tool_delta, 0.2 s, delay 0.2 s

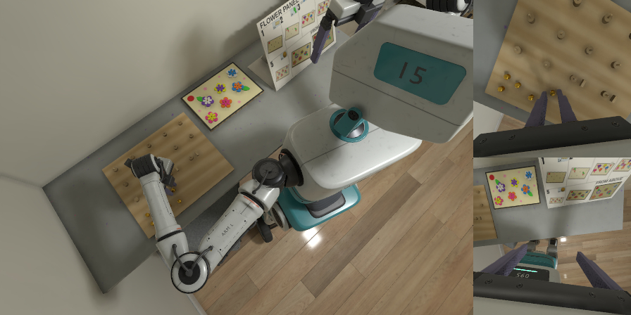R 277 557 546, 0 100 0, 90 0 43, 128. L -264 891 212, 0 100 0, 25 0 97, 26. Base. Camera 930, -2 94 35, 100 2 0

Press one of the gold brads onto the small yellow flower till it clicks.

R500500500 L499502517
